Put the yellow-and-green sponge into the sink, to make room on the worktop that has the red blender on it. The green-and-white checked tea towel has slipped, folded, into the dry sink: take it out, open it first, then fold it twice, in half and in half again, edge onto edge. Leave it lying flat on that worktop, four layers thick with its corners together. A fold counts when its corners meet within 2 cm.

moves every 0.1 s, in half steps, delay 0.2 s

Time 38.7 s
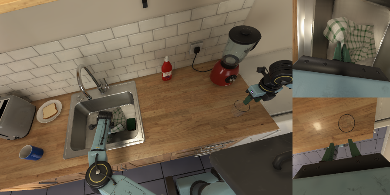C558 R609663335500600500598500519044e675630306 L404713321470595495484500599004e436645252

L516414500500518494500
L518418502502524496500
L522418502502528498500
L526416501500532498500
L526416499500532498500e502472490
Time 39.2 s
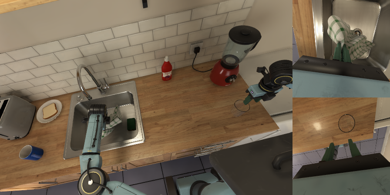C558 R609663335500600500598500519044e675630306 L408692321475597500496500600004e435637247

L528416499502530498500e504468488
L530416501502532498500
L530416501500532498500
L530418501500530498500
L534424501502530498500
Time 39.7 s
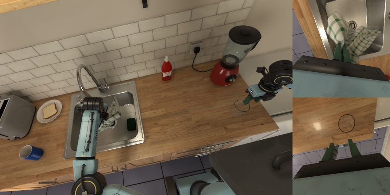C558 R609663335500600500598500519044e675630306 L416666321477597509528497596004e436630243

L538430501502532498500
L544434503500532498500
L550438505498532498500e516464510
L558442507498532500500e516466510
L564446507498532500500e516472514
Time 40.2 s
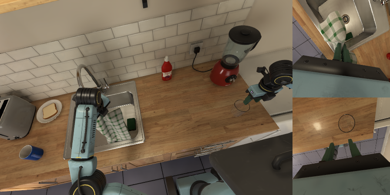C558 R609663335500600500598500519044e675630306 L425648321481597516553496585004e438623244

L568454507498534500500e518476518
L570460509496534500500e520476518
L574462509496532500500e522470518
L578462510498532500500e526462515
L580466510498532500500e528466517
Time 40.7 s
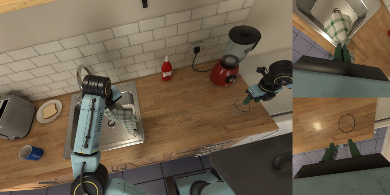C558 R609664335500600500598500519044e675630306 L444633323487597519578498562004e443615248

L584470510498532498500e532464517
L590474512498528498500e536462517
L592478514500524496500e536468521
L594486516502516494500e532478525
L592492518502508492500e528484525
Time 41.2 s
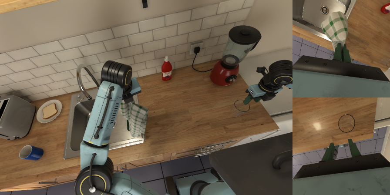C558 R609663335500600500598500519044e675630306 L467624326493598520593499537004e451605253

L592498518504504492500e529486527
L592500518504504492500e530488525
L592502516504506492500e533490527
L594502518504506492500e535490529
L592502518504504492500e539490529
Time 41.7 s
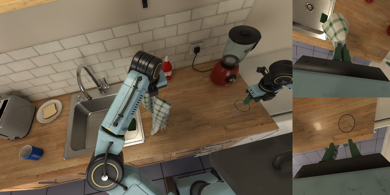C558 R609663335500600500598500519044e675630306 L492622331500597523595493529004e460601260

L594502518504504492500e543490529
L592502518504504492500e545492529
L592502518504504492500e547492529
L592502518504506492500
L592502518504506492500
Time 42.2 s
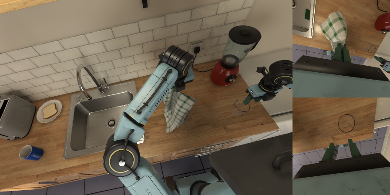C558 R609663335500600500598500519044e675630306 L518622336508596525596486524004e471598268

L590502518504504492500
L586502516504504492500
L572500513
L552500509502502496500
L528500505502502496500
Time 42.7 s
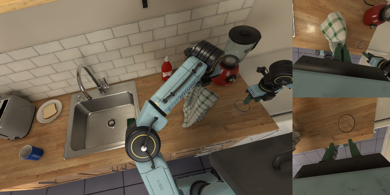C558 R609663335500600500598500519044e675630306 L543623341516595528596478520004e485597276

hold
hold
hold
hold
hold
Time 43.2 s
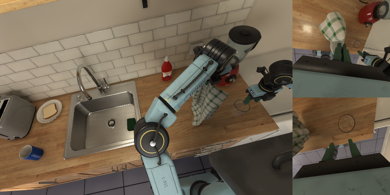C558 R609663335500600500598500519044e675630306 L550623342518594528595476518004e490598278

hold
hold
hold
hold
hold
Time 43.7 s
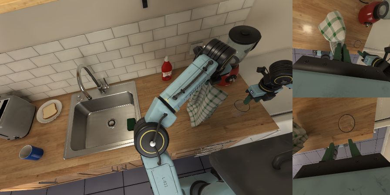C558 R609663335500600500598500519044e675630306 L550623342518594528595476518004e490598278

hold
hold
hold
L500500500
hold
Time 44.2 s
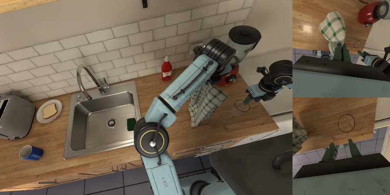C558 R609663335500600500598500519044e675630306 L550623342518594528595476518004e490598278

hold
hold
L516490506502500494500
L532478511502500486500
L542474513504500482500
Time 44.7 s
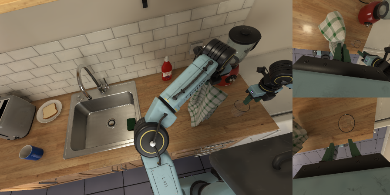C558 R609663335500600500598500519044e675630306 L550623342518594528595476518004e490598278

L546478515504500482500
L550484513504500484500
L554492513504500486500e528500509
L554500513504500486500e524502510
L546506509502500488500e518506510
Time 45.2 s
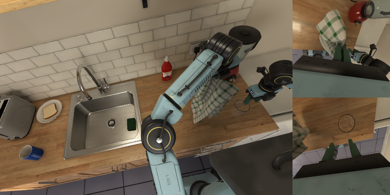C558 R609663335500600500598500519044e675630306 L561617345531590531591462518004e496599281

L514518502500500496500
L482524496500500504500
L462526493500500506500
L456526491498502506500
L448528489496502508500
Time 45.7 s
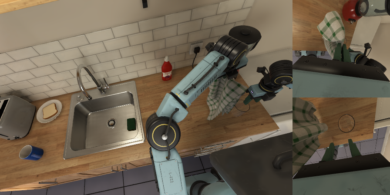C558 R609663335500600500598500519044e675630306 L568620347536588532589457517004e497600282

L438530489496500508500
L430530487496500508500e448506485
L428530485494502508500e448506481
L430532485494502508500
L432536485496502506500
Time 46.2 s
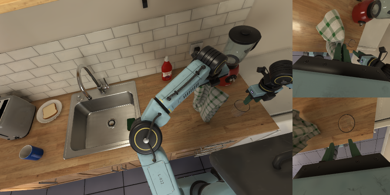C558 R609663335500600500598500519044e675630306 L553628344530591530591464518004e484602280

L434544487496502504500
L436550487494502504500
L440554487494500502500
L444556487494500502500e454526481
L444556489e456526479
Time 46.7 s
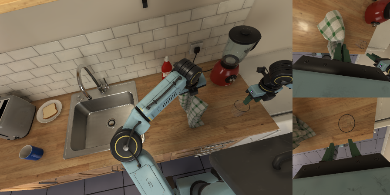C558 R609663335500600500598500519044e675630306 L534639340526593525594469517004e469608276

L444556489496502502500e458528481
L444558489494502500500e458532481
L444558489494502500500
L446558489
L446560487496502502500
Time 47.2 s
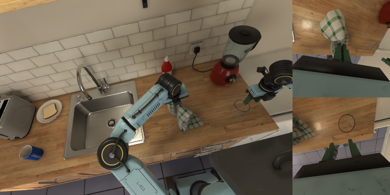C558 R609663335500600500598500519044e675630306 L519655337525595521594471518004e457616270

L448560487
L450558491496500500500
L452558491496500498500
L452558491496502498500e476526476
L452558489496502500500
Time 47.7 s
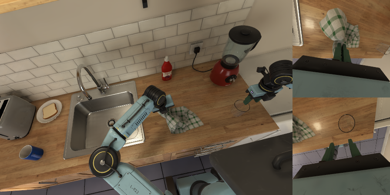C558 R609663335500600500598500519044e675630306 L504671334524595518594473518004e447626265

L454558489496500500500
L452558491496500500500
L452558491
L458552491498502498500
L464544493
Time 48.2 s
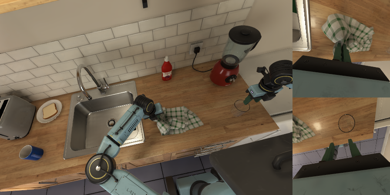C558 R609663335500600500598500519044e675630306 L491688332525596514594473518004e441634259

L466538495498500500500
L470536495
L472534495
L472534493
L472534495e494508488
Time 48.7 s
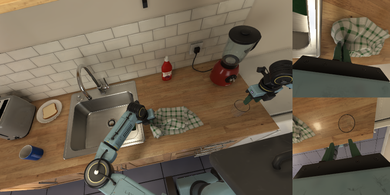C558 R609663335500600500598500519044e675630306 L481699330526596512594472518004e438640255

L474530495
L484518496
hold
hold
hold
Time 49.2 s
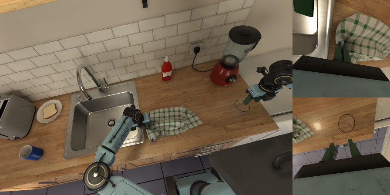C558 R609663335500600500598500519044e675630306 L474707329526596512594472518004e436643252

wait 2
L500498500500500500540
hold
L500496502
L500494502
L500492500
L498490500
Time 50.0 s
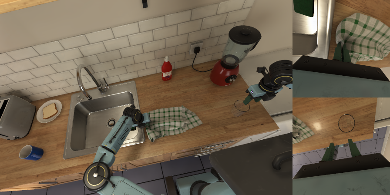C558 R609663335500600500598500519044e675630306 L474707329526596512594472518004e436643252

L496476498
L494462498
L498454498
L508452496
L528454493496500506500
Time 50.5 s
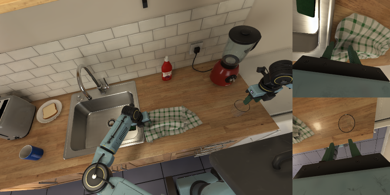C558 R609663335500600500598500519044e675630306 L473702328526596512594472518044e436641251

L548460489492500514500e516464524
L566464487492502518500
L576466487492502516500
L582472486494500514500
L586480486494500514500
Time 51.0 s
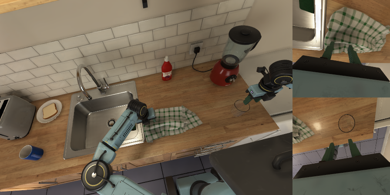C558 R609663335500600500598500519044e675630306 L483690326518598508596481519044e439634255

L588488486494500514500e547466553
L588496488494500510500e551468553
L586502490496500508500e553474551
L582504490496502508500
L568502491496502506500
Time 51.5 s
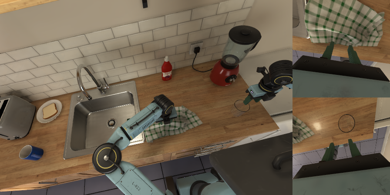C558 R609663335500600500598500519044e675630306 L506685322505600503598494520044e451625269

L550502493498500504500
L526502497
hold
L500500500500500500500
hold
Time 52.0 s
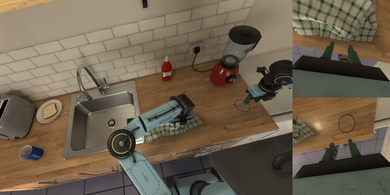C558 R609663335500600500598500519044e675630306 L523686320500600500598500519044e462622278

L500502500
L498518496
L496540492
L494558488
L494570484e492526504
L496562486e494522504
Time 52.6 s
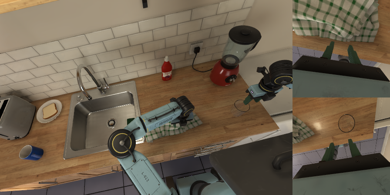C558 R609663335500600500598500519044e675630306 L522690320500600500598500519044e461624279

L496548488e496520504
L498526494
L498508498
L500500500
hold
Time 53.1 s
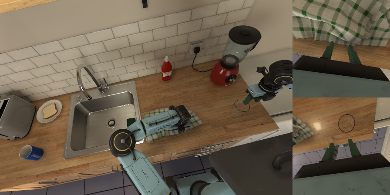C558 R609663335500600500598500519044e675630306 L521704317500600500598500519044e460629280

L500502500
L498514502
L498526502
L498528500
L498524500
L498520500
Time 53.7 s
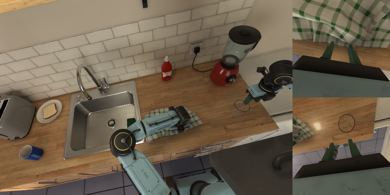C558 R609663335500600500598500519044e675630306 L521707317500600500598500519044e460631280

L500516500
L500514500
L500512500
L500508500
hold
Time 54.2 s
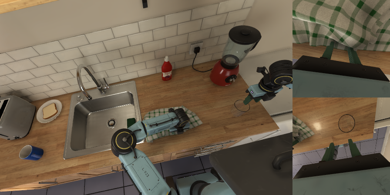C558 R609663335500600500598500519044e675630306 L520713317500600500598500519044e460634281

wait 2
L500504500498500500490
L500502500498500500490
L500504500500500500490
L498504498500500500490
L498504498500500500490
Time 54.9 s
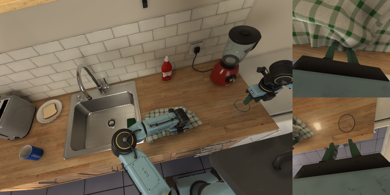C558 R609663335500600500598500519044e675630306 L521713317500600500598500519034e460634281

L498504500500500500490
L500504500498500500490
L500504498498500502492
L500504498500500502495
L498504498500500500500
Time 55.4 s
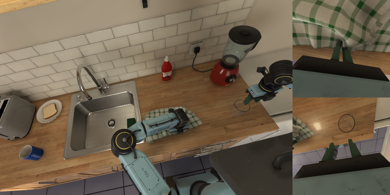C558 R609663335500600500598500519044e675630306 L521713317501600500598499519011e459634281

hold
hold
hold
L494490498
L488478496
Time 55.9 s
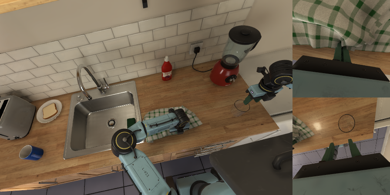C558 R609663335500600500598500519044e675630306 L521713317500600501598500519003e459634281

L486468494e492480486
L488466494e494476486
L488468496
L488468496
L488468494
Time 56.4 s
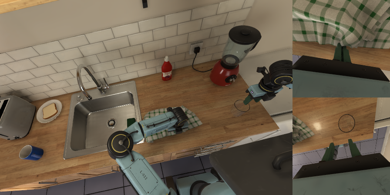C558 R609663335500600500598500519044e675630306 L518706316500600500598500519003e457631278

L490472494
L494484498
L498494500
hold
L500500500
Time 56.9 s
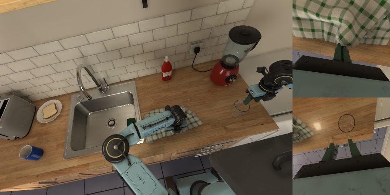C558 R609663335500600500598500519044e675630306 L515700315500600500598500519003e455628274

R498502500 L498500500
R484508498500498500500 L494496500
R466518495 L488492498
R448530491500496500500 L482488496
R438536491500494500500e460500525 L478486494
R430540491500494500500e451500529 L476484494
